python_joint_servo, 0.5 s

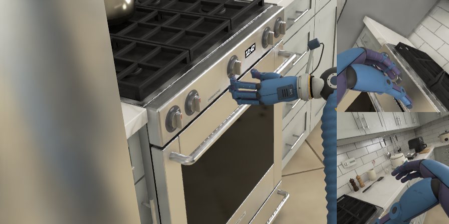R joints 4 129 27 144 -132 87 -4, 590 -344 1215, 93 7 -37, 16 -96 23, 116, tips 15 -27 139, 23 111 142, 6 111 142, -11 111 137. L joints 38 13 -38 125 -35 -87 130, 746 53 936, 92 -36 -15, -36 -93 4, 53, tips 15 -3 143, 23 -71 142, 6 -71 142, -10 -72 137. Torso joints 235. Camera 168 1143 1584, 52 -68 -51, -83 -56 -10
right.servo_j([0.062, 2.256, 0.476, 2.512, -2.309, 1.516, -0.072])
right.gripper.move(0.116)
right.move_thumb(0.015, -0.027, 0.139)
right.move_index(0.023, 0.111, 0.142)
right.move_middle(0.006, 0.111, 0.142)
right.move_ring(-0.011, 0.111, 0.137)
left.servo_j([0.669, 0.222, -0.663, 2.187, -0.610, -1.525, 2.274])
left.gripper.move(0.053)
left.move_thumb(0.015, -0.003, 0.143)
left.move_index(0.023, -0.071, 0.142)
left.move_middle(0.006, -0.071, 0.142)
left.move_ring(-0.010, -0.072, 0.137)
torso.move(0.235)

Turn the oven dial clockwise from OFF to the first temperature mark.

right.servo_j([0.065, 2.256, 0.479, 2.514, -2.306, 1.517, -0.072])
left.servo_j([0.751, 0.014, -0.873, 1.866, -0.951, -1.708, 2.458])
left.gripper.move(0.043)
left.move_thumb(0.015, -0.012, 0.145)
left.move_index(0.023, -0.067, 0.142)
left.move_middle(0.006, -0.069, 0.142)
left.move_ring(-0.010, -0.071, 0.137)
